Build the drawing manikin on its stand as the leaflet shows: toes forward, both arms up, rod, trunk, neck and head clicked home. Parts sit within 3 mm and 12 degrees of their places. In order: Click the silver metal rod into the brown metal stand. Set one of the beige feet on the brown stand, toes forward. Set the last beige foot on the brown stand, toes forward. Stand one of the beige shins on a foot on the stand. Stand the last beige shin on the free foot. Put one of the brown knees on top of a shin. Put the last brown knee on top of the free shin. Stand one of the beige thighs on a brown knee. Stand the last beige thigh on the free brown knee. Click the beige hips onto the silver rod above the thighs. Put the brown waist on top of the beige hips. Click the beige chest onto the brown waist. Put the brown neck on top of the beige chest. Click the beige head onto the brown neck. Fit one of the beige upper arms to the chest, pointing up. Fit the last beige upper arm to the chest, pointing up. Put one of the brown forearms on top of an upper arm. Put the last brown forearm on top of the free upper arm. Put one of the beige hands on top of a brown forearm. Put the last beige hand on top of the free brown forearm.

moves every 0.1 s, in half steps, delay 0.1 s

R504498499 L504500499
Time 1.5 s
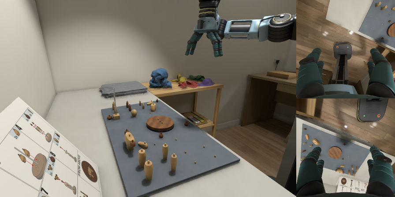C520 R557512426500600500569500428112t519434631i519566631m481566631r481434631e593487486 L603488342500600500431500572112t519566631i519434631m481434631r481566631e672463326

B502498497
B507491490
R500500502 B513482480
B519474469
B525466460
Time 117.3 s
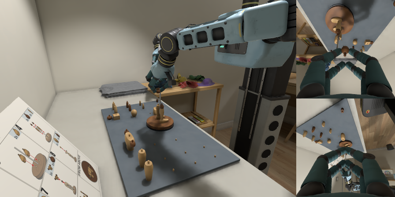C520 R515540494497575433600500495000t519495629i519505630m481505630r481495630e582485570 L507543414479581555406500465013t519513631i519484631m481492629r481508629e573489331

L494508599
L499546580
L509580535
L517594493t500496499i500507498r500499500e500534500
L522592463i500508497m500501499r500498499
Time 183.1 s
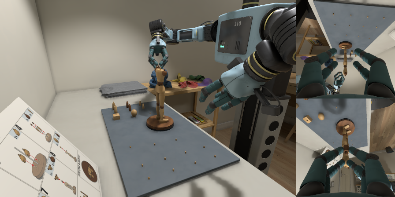C520 R511526444500581441600500500009t519489631i519514631m481510630r481490630e542495548 L543540351472574561409500458041t518528631i519471631m481472631r481528631e635497321

R502442390
R503462385
R502486394
R504502412
R502506447
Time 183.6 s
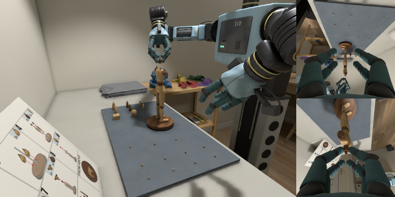C520 R511516421501581442600499500009t519489631i519514631m481510630r481491630e529491527 L543540350472574561409500458041t518528631i519471631m481472631r481528631e635497321

hold
R502502498
hold
hold
hold
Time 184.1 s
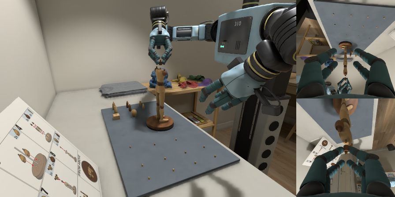C520 R511517416500581441600500500009t519489631i519514631m481510630r481491630e527491521 L543540351472574561409500458041t518528631i519471631m481472631r481528631e635497321

hold
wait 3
R501504506
R501508506
R501514506
R503516504
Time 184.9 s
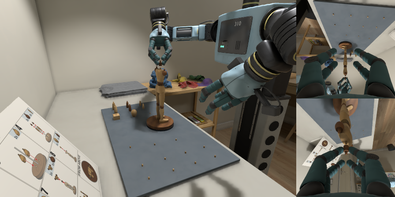C520 R511518416500581441600500500009t519489631i519514631m481510630r481491630e527491521 L543540350472574561409500458041t518528631i519471631m481472631r481528631e635497321

R502516502
R502514502
R502510502
hold
hold
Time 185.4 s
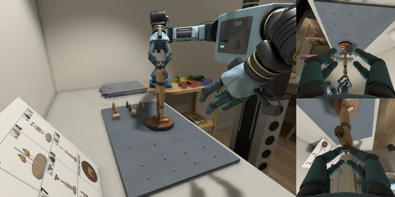C520 R511521416500581441600500500009t519489631i519514631m481510630r481491630e527493522 L543540350472574561409500458041t518528631i519471631m481472631r481528631e635497321

R501500504
hold
hold
Rt500502500i500497499
Rt500499500i500499500
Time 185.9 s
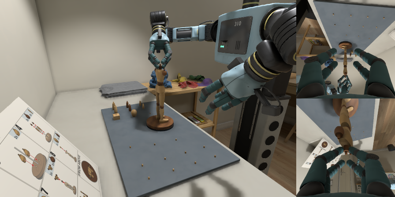C520 R511521416500581441600500500009t519489631i519514631m481510630r481491630e527493522 L543540350472574561409500458041t518528631i519471631m481472631r481528631e635497321

Rt500498500i500502500m500502500r500498500
Rt500496500i500504500m500505500r500495500
Rt500493500i500507500m500507501r500493501
Ri500505500m500507501r500493501
Ri500502500r500495501
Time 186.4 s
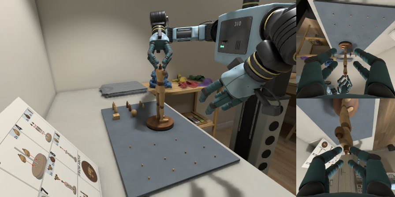C520 R511522416500581441600500500020t519483631i519519631m481515630r481486630e527493522 L543540350472574561409500458041t518528631i519471631m481472631r481528631e635497321

hold
Ri500499500
Rm500501500r500499500
Rr500499500
hold
Rm500501500
hold
R501496506
R498484521
R487470541498500500500
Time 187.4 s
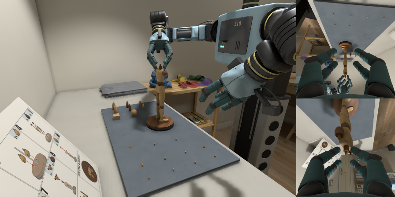C520 R511521417500581441600500500023t519480631i519519631m481519631r481481631e527493522 L543540350472574561409500458041t518528631i519471631m481472631r481528631e635497321

R465468564496500501500
R442474580
R425494587496500499500
R418518585494500499500e523512547
R425546575
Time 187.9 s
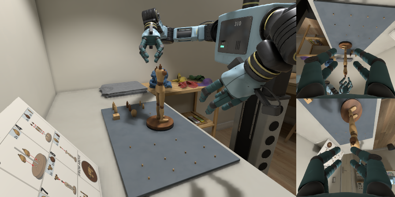C520 R500517431500579439600500500023t519480631i519519631m481519631r481481631e531493531 L543540351471574561409500458041t518528631i519471631m481472631r481528631e635497321

R433572566494500501500
R444590557
R451602552494500501500
R456606547
R459610542494502501500
